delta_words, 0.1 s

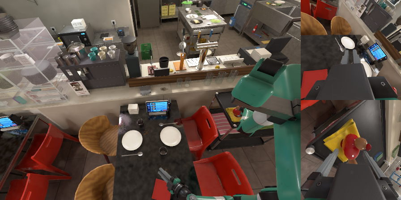R 786 1060 651, 31 84 43, 48 -53 70, 80. L 1 932 143, -62 43 66, 38 -57 73, 13. Base. Camera 2026, -6 78 62, 100 7 0

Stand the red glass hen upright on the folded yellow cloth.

R left 29 up 44 near 43 tipaway 8 tipright 5 L right 0 tipaway 0 B500500500
